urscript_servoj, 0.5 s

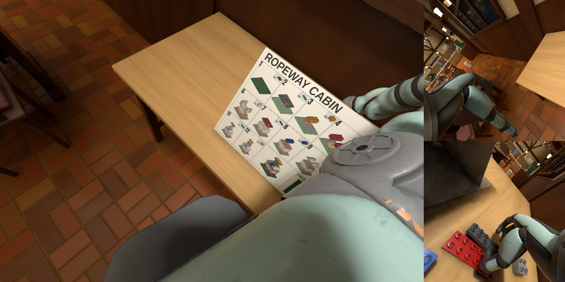R joints 37 108 -103 89 38 40 26, 262 -607 720, 0 0 -100, 96 28 0, 25, tips 13 13 91, 13 66 91, 5 36 62. L joints 149 49 -94 100 130 -94 109, 468 3 1179, 0 0 -100, -100 0 0, 81, tips 13 10 103, 18 -89 104, 3 -90 105. Torso joints 183. Base. Head -30 55. Camera 155 -38 1278, 32 -29 -90, -49 -87 10
servoj([0.6444, 1.8830, -1.7973, 1.5620, 0.6675, 0.6992, 0.4601]) # right
rq_move(176) # right
set_thumb([0.013, 0.013, 0.091]) # right
set_index([0.013, 0.066, 0.091]) # right
set_middle([0.005, 0.036, 0.062]) # right
servoj([2.5996, 0.8594, -1.6444, 1.7476, 2.2716, -1.6465, 1.8985]) # left
rq_move(0) # left
set_thumb([0.013, 0.010, 0.103]) # left
set_index([0.018, -0.089, 0.104]) # left
set_middle([0.003, -0.090, 0.105]) # left
set_torso([0.183])
set_base([0.000, 0.000, 0.0000])
set_head([-0.5242, 0.9599])

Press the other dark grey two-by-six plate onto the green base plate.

servoj([0.6346, 1.8526, -1.7969, 1.5422, 0.6939, 0.6993, 0.4365]) # right
rq_move(169) # right
set_thumb([0.013, 0.012, 0.090]) # right
set_base([0.000, 0.000, 0.0005])
set_head([-0.5219, 0.9586])
